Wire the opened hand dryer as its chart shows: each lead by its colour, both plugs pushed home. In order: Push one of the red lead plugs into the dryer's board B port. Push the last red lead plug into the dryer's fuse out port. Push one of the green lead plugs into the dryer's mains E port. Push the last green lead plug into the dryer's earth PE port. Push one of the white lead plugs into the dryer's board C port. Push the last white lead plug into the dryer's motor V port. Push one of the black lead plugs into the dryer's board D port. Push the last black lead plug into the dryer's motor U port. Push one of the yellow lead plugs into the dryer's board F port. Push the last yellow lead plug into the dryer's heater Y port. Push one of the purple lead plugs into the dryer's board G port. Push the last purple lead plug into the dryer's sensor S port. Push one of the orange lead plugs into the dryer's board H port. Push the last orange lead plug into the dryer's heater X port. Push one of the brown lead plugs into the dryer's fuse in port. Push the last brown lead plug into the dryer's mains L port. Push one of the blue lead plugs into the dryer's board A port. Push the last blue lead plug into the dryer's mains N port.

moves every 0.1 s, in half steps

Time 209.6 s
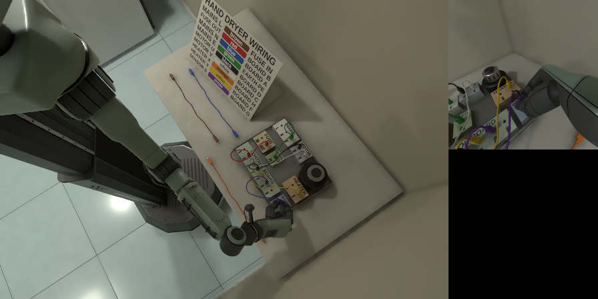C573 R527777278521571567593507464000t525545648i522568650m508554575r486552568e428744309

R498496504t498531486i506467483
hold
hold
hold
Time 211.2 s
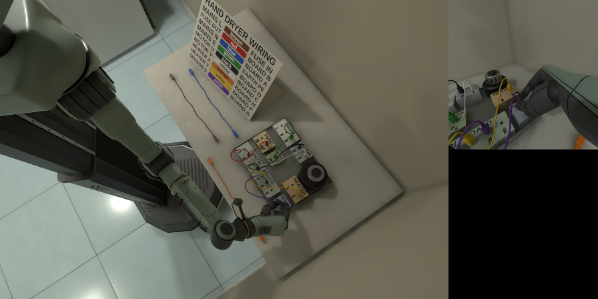C573 R527776278535573559592485464000t523545648i522569650m508554575r486552568e421746315

R500500500504500507500
R502502499508500514500
R503506498506500510500t505531486i506467484
R502510499
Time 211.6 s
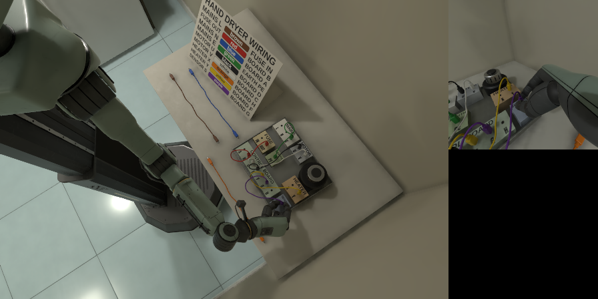C573 R527777278530573562593492463000t523545648i522569650m508554575r486552568e423746314

R500508500
R500508500
R500510500
R498512501501498502500
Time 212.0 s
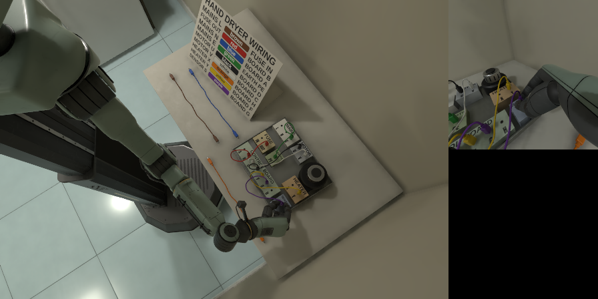C573 R527778277531572562593492463000t524545648i522569650m508554575r486552568e423746313

R498516501
R498518501
R497520502
R496524505
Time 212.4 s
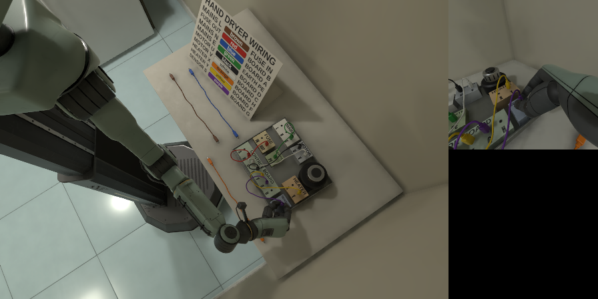C573 R527779277530572562593492464000t526545648i522569650m508554575r486552568e424745313

R499498503
hold
R501496502500500500500
hold
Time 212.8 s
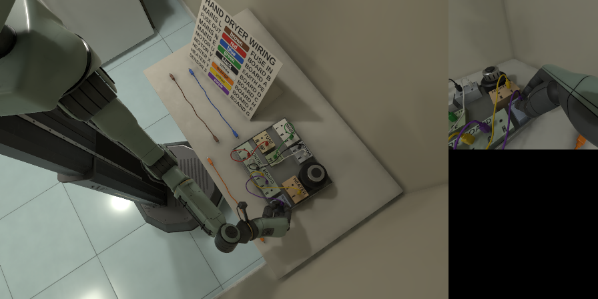C573 R527779277530572562593493464000t525545648i522569650m508554575r486552568e423746313

hold
hold
R498496501
hold
